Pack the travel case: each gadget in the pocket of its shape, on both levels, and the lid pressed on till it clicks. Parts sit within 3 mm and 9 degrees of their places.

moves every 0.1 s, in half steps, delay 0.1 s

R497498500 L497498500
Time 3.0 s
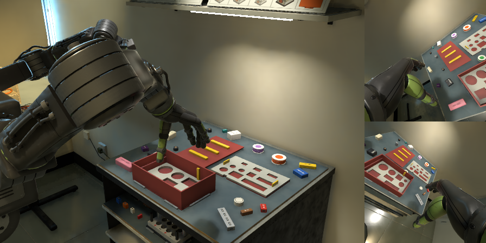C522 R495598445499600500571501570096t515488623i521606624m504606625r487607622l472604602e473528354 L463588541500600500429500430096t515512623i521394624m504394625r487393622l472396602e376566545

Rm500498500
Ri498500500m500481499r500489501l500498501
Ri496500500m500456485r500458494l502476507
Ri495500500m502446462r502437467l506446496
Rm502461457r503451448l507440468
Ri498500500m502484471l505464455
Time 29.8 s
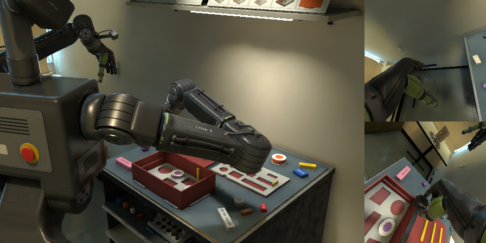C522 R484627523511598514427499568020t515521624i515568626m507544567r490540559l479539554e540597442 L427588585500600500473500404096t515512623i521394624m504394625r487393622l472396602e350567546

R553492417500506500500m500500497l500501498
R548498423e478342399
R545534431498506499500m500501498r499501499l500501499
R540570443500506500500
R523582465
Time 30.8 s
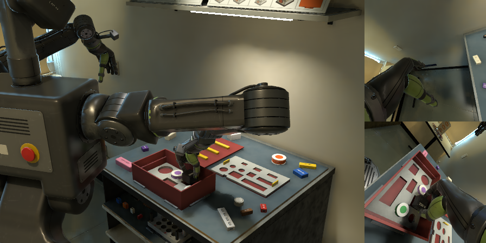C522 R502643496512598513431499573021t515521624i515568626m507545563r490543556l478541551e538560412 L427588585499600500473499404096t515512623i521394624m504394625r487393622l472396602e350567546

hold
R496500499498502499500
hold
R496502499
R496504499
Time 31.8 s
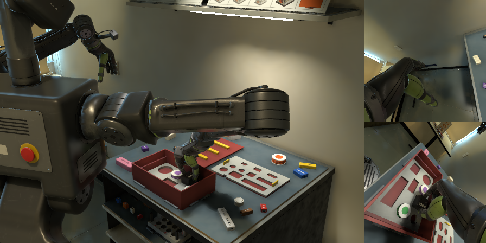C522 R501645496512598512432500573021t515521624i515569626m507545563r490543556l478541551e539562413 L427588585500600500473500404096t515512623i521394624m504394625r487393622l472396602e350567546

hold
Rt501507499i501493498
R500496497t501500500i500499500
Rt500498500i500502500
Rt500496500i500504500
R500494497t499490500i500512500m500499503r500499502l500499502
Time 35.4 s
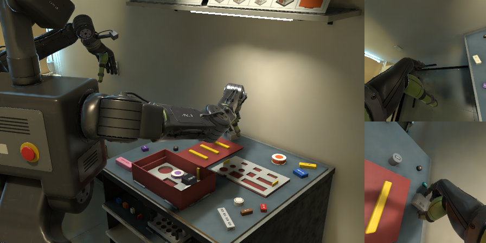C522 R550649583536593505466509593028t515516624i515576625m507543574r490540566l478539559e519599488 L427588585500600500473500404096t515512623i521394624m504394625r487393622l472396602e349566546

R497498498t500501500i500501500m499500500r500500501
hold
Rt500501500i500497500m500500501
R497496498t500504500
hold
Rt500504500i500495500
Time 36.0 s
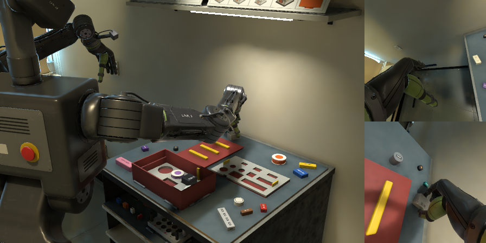C522 R550649583536593505466509594023t515519624i515572625m506543574r490540566l478539559e519599488 L427588585500600500473500404096t515512623i521394624m504394625r487393622l472396602e349566546

Rt500504500i500495500
R497496498i500495500
Rt500502500i500497499
Rt501507499i501492498m500500498r500500498l500501499
Rt501512498i502488497m500500497r500500497l501500497
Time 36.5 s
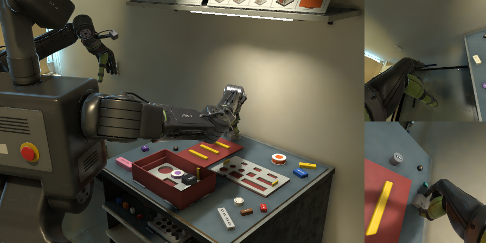C522 R550649583536593505466509594019t515522624i515568626m506543574r490540566l478539559e519599488 L427588585500600500473500404096t515512623i521394624m504394625r487393622l472396602e349566546

R490480490500502500500t501513497i502488497m500500497r500500497l501501497
R479460478500508500500t501514497i501487497m500500497r500500497
R461452462498516499500m500500497r500500497l501500498
R441458446496524499500t501513497i501486496m500500497r500500497l500500498
R426466432493530499500m500500497r500500497l500500498e531508451
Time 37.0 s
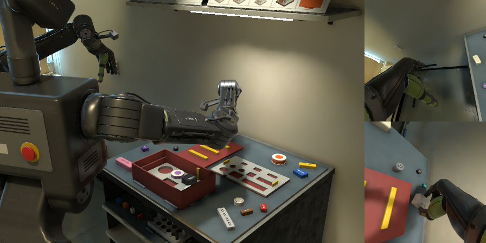C522 R544642578537593501474509596017t515524624i515568626m507543569r490540561l479540555e523601482 L427588585500600500473500404096t515512623i521394624m504394625r487393622l472396602e349566546

R418474423493534499500
R412478418493538499500m500500497r500501497l500501498
R407480414491538498500
R409480415490538500500
R409480415490538503500i502487497m500501498r499501499l500501499
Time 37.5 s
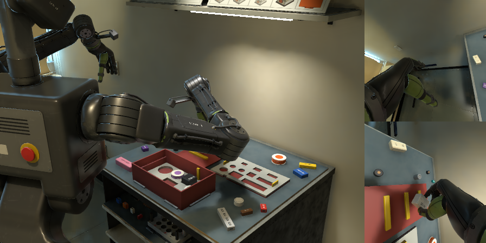C522 R521636556535592485505514599017t515523624i515567625m507543565r490541558l479541552e529604470 L427588585500600500473500404096t515512623i521394624m504394625r487393622l472396602e350567546

R409478415492540501500
R409480415492540501500e487500523
R412480418490538503500t500513497m500501499r500501499l500500499e498472529
R419480426492534504500e511430534
R425482431493532502500e516398538
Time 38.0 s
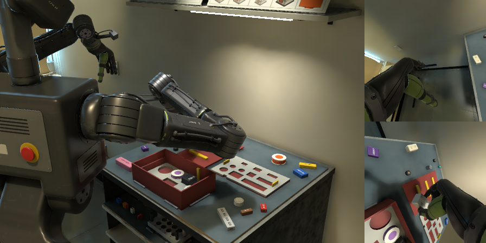C522 R497631533525592469538520590018t515524624i515568626m507545563r490542556l478542551e528604473 L427588585500600500473500404096t515512623i521394624m504394625r487393622l472396602e350566546

R424482425493534502500e507384543
R416484419493538505500e488390551
R416506419493538505500e474418553
R423532424492534504500e464450553
R445550447493524502500e467472542
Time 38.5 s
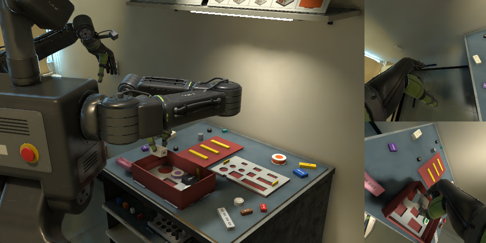C522 R476631512510591459563526573018t515524624i515568626m507545562r490542556l478542551e528578484 L427588585500600500473500404096t515512623i521394624m504394625r487393622l472396602e350567546

R471556472496514502500e478478528
R489540491e488486516
R497514498
hold
hold
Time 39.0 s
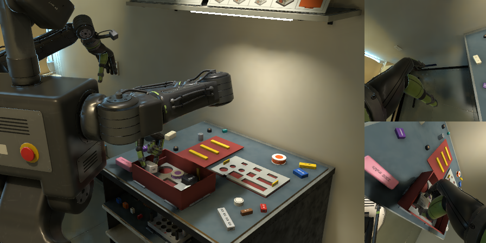C522 R471641506506590456570528566018t515524624i515568626m507545562r490542556l478542551e522573491 L427588585500600500473500404096t515512623i521394624m504394625r487393622l472396602e350567546

R499512492504500501500e504496498
R500524487509502502500e501492498
R502522491e496490502
R500514497e496488505
R500510500e493492505
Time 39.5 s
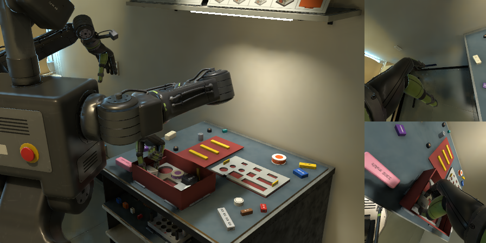C522 R471645505504591459570527567018t515524624i515568626m507545562r490542556l478542551e522572491 L427588585500600500473500404096t515512623i521394624m504394625r487393622l472396602e350567546

R502508501e495494503
R500506500e498492503
R498502499e495496503
Re500504500
hold
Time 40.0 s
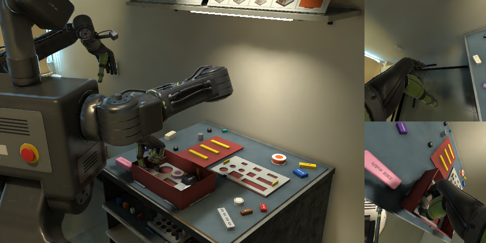C522 R471647505504591459570527567018t515524624i515568626m507545562r490542556l478542551e521570492 L427588585500600500473500404096t515512623i521394624m504394625r487393622l472396602e350567546

hold
Rt501510498i502489497r500501500
Rt500503499i500496499r500501500
Rt500499500i500501500r500499500
Rt500497500i500503500r500499500
Rt500496500i500504500
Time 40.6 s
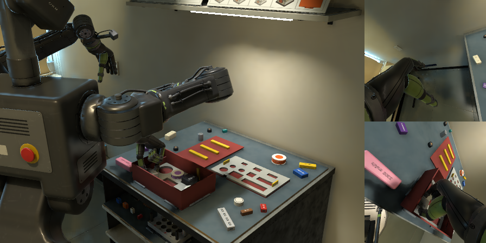C522 R471647505504591459570527567020t514522624i515569626m507545562r490543556l478542551e521571492 L427588585500600500473500404096t515512623i521394624m504394625r487393622l472396602e350567546

Rt500497500
hold
Rt500498500
Rt500497500
hold
R500498500
hold
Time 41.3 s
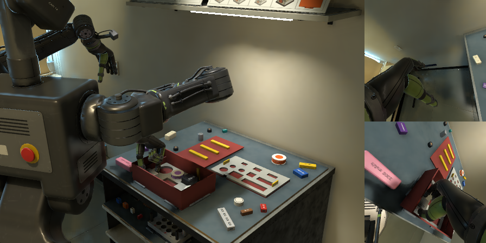C522 R471647505504591459570527567024t515520624i515572626m507545562r490542556l478542551e522571492 L427588585500600500473500404096t515512623i521394624m504394625r487393622l472396602e350567546

Rt500497500
hold
hold
R498494496
R498488496
R497476498
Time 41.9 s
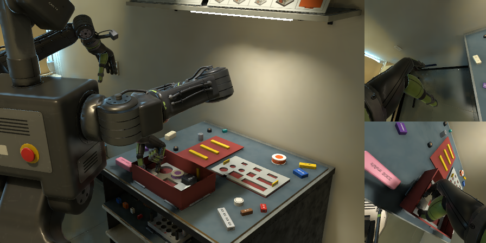C522 R471647505504591459570527567025t514519624i515573626m507545562r490542556l478542551e522570491 L427588585500600500473500404096t515512623i521394624m504394625r487393622l472396602e350567546

R497464498
R498458499i500501500m500500501
R498460499t500502500m500499505r500498503l500499501
R498474499t500503500m500499506r500499506l501498505
Rm500500506r500499505l501499504
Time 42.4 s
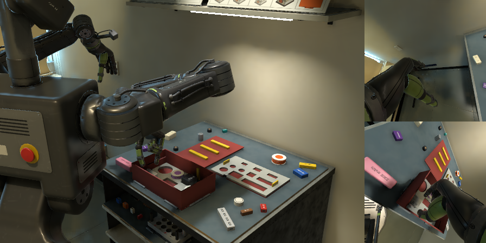C522 R471638505504591459570526567026t514518624i515573626m507544566r490541558l478541552e522566490 L427588585500600500473500404096t515512623i521394624m504394625r487393622l472396602e350567546

Rm500500506l501499506
Rm500499505r500500502
Rm500500502r500500502l500499504
Rm500500502r500500502l500500502
R508488499501496498500t500488500i500512500r500500502
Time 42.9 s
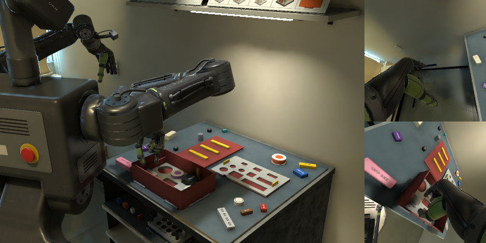C522 R471638505504591459570526567024t514520624i515574626m507544573r490540564l479539559e522565490 L427588585500600500473500404096t515512623i521394624m504394625r487393622l472396602e350567546

R525468504501492498500t500484500i500516500r500500502
R553460511504482498500e542470444
R588470518505470497500e559476412
R611484521507462495500
R619496523507460495500
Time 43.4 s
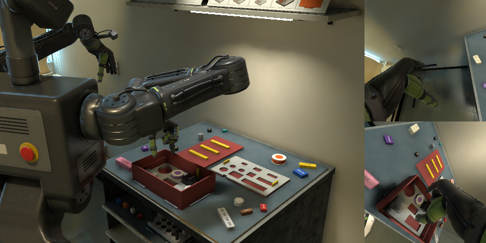C522 R485631509513592463558523578048t514504624i515589626m507544574r490540566l479539560e530560478 L427588585500600500473500404096t515512623i521394624m504394625r487393622l472396602e350566546

R621500524507458495500
R623502525507458495500
R621502524508458496500
R623502525510456497500
R623502525510456497500
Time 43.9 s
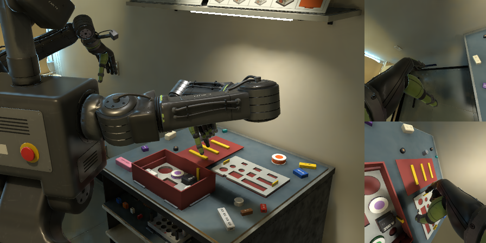C522 R518632516528593477525516596048t514504624i515589626m507544574r490540566l479539560e543566445 L427588585500600500473500404096t515512623i521394624m504394625r487393622l472396602e350566546

R624502527510458497500
R623502525511458499500
R623502525510458500500
R617502523510460500500
R607502523510462500500
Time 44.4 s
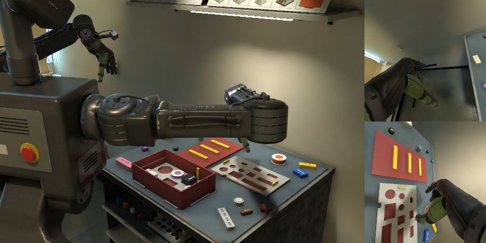C522 R552633524533594496486509599048t514504624i515589626m507544574r490540566l479539560e543572428 L427588585500600500473500404096t515512623i521394624m504394625r487393622l472396602e350567546

R598504521510464500500e502492530 Le503500500
R595512522510466500500e504496549
R596520520508468499500e502516562 Le504500501
R574538515507474501500e499532566 Le504500501
R545550510504482501500
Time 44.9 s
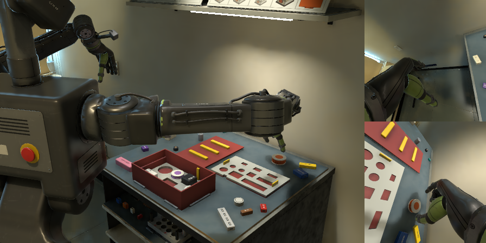C522 R579638530531594512457502590048t514504624i515589626m507544574r490540566l479539560e543572437 L427588585500600500473500404096t515512623i521394624m504394625r487393622l472396602e349567546

R522540505504490498500
hold
R497500498
hold
Rt500503501
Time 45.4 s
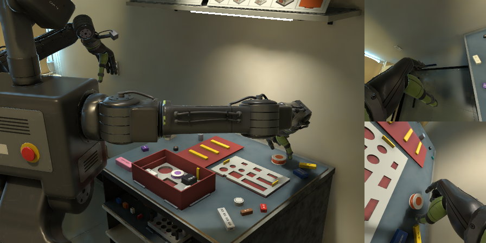C522 R583645532530594516451500587048t514504624i515589626m507544574r490540566l479539560e543577445 L427588585500600500473500404096t515512623i521394624m504394625r487393622l472396602e349567546

R496506502t500507501i500496500
R492522504500502500500
R491526505t500503500i500496500
R494516501i500496500
R496504499t500501500i500496500
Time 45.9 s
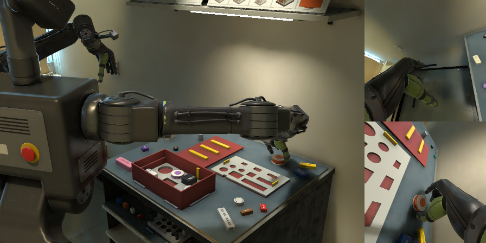C522 R582650532530594516452500588040t515510625i515585626m507544574r490540566l479539560e543579446 L427588585500600500473500404096t515512623i521394624m504394625r487393622l472396602e349567546

Rt500502500i500496500
Ri500495500
R498496499t500502500i500495500
Rt500503500i500495500
Ri500494500
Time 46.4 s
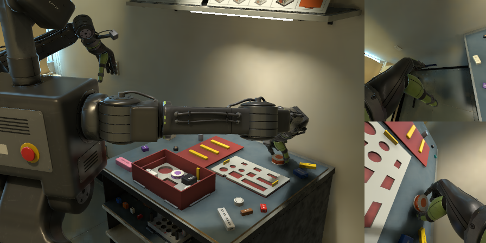C522 R582651532530594516452500588034t514512625i515578626m507544574r490540566l479539560e543579446 L427588585500600500473500404096t515512623i521394624m504394625r487393622l472396602e349567546

Rt501503500i500494500
Rt501499500i500499500
R490482497498498499500t501505499i501495499m500500499l500500499
R478458495498494499500t500510498i501490498m500500497r500500497l500500497
R447444489501486498500t500514498i501487497l501500497
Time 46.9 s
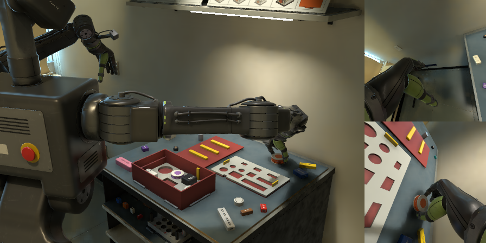C522 R581649532530594516451501587031t515513625i515574625m507544574r490540566l478539559e543579445 L427588585500600500473499404096t515512623i521394624m504394625r487393622l472396602e349567546

R410448482500474500500m500500497r500500497
R385460478500466500500t501515498i502486497m500500497r500500497l501501498
R375468478500464500500i502487498m500500497l501501498
R373472477499462502500m500500497r500500497l500500498
R373476477499462502500m500500497r500500497l500500498
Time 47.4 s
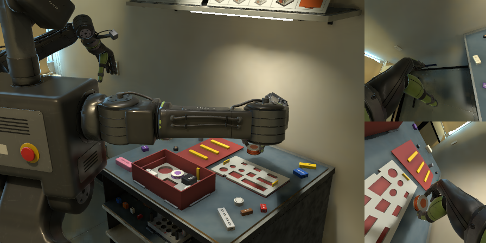C522 R555637528525594524430501571029t515514624i515573625m507544569r490540561l479540555e543575432 L427588585500600500473500404096t515512623i521394624m504394625r487393622l472396602e349567546

R375474478499462502500
R372474478499462502500m500500497r500501498l500501498
R372472478499462502500
R375474478500462500500
R375474478502462501500m500501498r499501499l500501499e502490514 Le504500498
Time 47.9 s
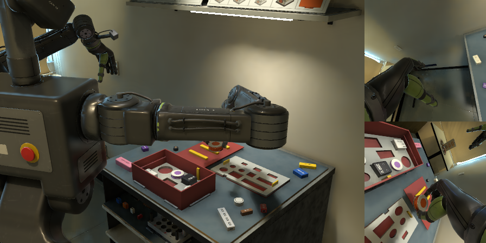C522 R521631522516594530410501543029t515515624i515574625m507544564r490541558l479541552e543574426 L427588585500600500473499404096t515512623i521394624m504394625r487393622l472396602e350567546

R372474478499462502500
R375476481499462502500
R375486478499462502500r500501499
R400524482500470500500
R435572489500480500500
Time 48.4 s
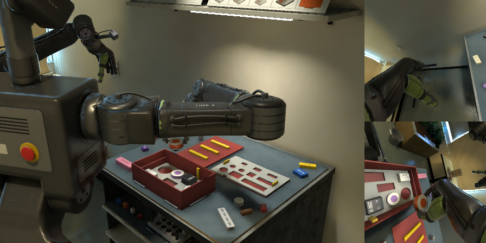C522 R488626517504594534400501510030t515515624i515574625m507545563r490542556l478542551e543572433 L427588585500600500473500404096t515512623i521394624m504394625r487393622l472396602e350567546

R468594495e501516534
R488586496e499514524
R498552499
R500520497
hold
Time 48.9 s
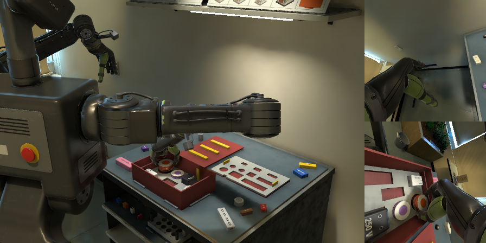C522 R482646516502594534400501504030t515515624i515574625m507545563r490542556l478542551e543576442 L427588585499600500473500404096t515512623i521394624m504394625r487393622l472396602e350567546

R497496498500498500500
hold
hold
hold
R497498498498500503500
R495500496498498506500
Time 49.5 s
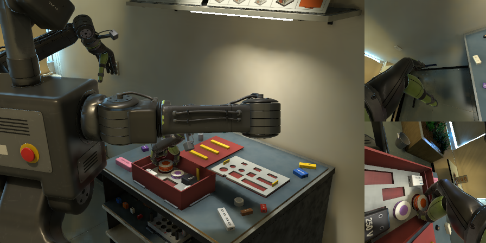C522 R482646516502594534400501503030t515515624i515574625m507545563r490542556l478542551e543576442 L427588585500600500473500404096t515512623i521394624m504394625r487393622l472396602e350567546

R497502498
R498504499
R498504499
R497506498
hold
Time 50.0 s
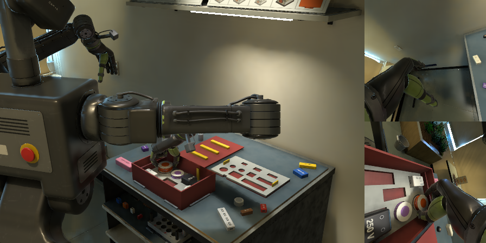C522 R482647515499594533400498502030t515515624i515574625m507545563r490542556l478542551e543576442 L427588585500600500473500404096t515512623i521394624m504394625r487393622l472396602e350567546

hold
hold
R500498500t500507500i500493499
R501498498t500499500i500499500
Rt500498500i500502500
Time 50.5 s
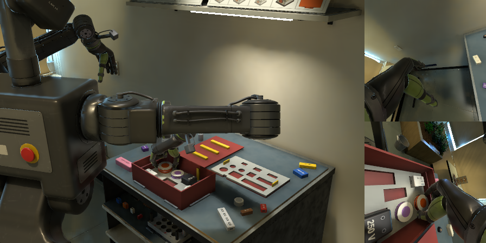C522 R482648515499594533400498502030t515515624i515574626m507545563r490542556l478542551e543577442 L427588585500600500473500404096t515512623i521394624m504394625r487393622l472396602e350567546

R500498500t500496500i500504500
Rt500496500i500504500
Rt500498500i500505500m500499502r500499501l500499501
Rt500501500m500499505r500498503l500498504
hold
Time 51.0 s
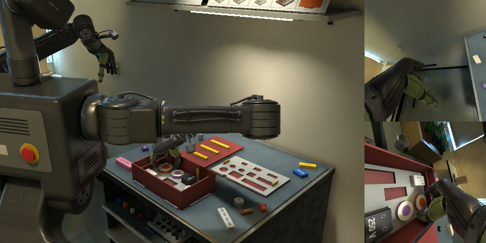C522 R482648515499594533400498502036t515511624i515579626m507545563r490542556l478541552e543577442 L427588585500600500473500404096t515512623i521394624m504394625r487393622l472396602e350567546

Rm500500504r500499502l501499503
R498494499m500500505r500500502l501499502
R498486499m500500505r500500502l501500503
R497464498m499500504r500500502
R496438499r500500502l500500502
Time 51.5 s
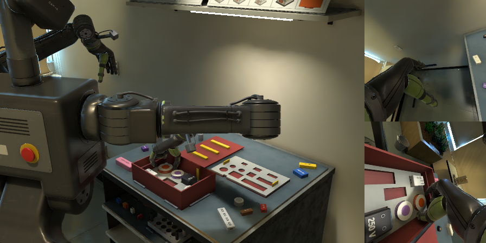C522 R482647515499594533400498502036t515512624i515581626m507544571r490540561l479539557e543576441 L427588585500600500473500404096t515512623i521394624m504394625r487393622l472396602e350567546

R500406503498502499500m500500502r500500502l500500502
R504392514497508500500r500500502
R523428551492526501500r500500502e499476524
R542478592486542502500r500500502e494480562
R552508615482552504500r500500502e491488579
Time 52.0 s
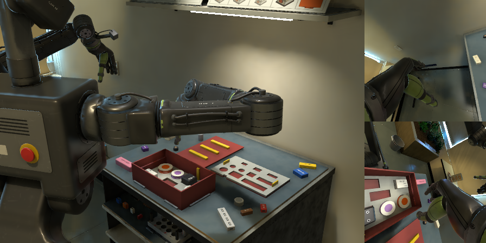C522 R485626520501595530401498511036t515512624i515581626m506544574r490540564l478539559e543571441 L427588585500600500473500404096t515512623i521394624m504394625r487393622l472396602e350567546

R555516617483554505500e486494578
R556516616485554506500e481498582
R556516613487554507500e476496583
R556518613487554507500
R559518615488554509500
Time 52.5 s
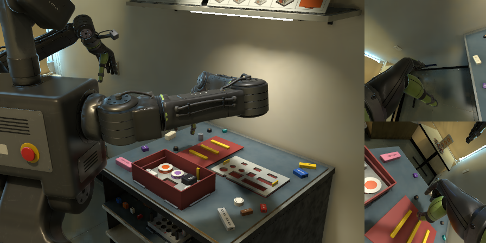C522 R500630550506599512417498556036t515512624i515581626m506544574r490540566l479539560e539569462 L427588585500600500473500404096t515512623i521394624m504394625r487393622l472396602e350567546

R559522615490554510500
R554526606491552511500
R537542573495536506500e455526569
R517554534499518502500
R507538511
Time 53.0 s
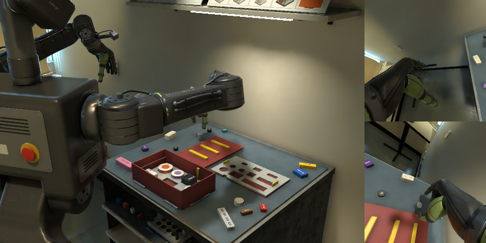C522 R514638578499600500450500586036t515512624i515581626m506544574r490540566l479539560e528574484 L427588585500600500473500404096t515512623i521394624m504394625r487393622l472396602e350567546

R503514500
R500500497
hold
R496502499t500505500i500495500
R499516502
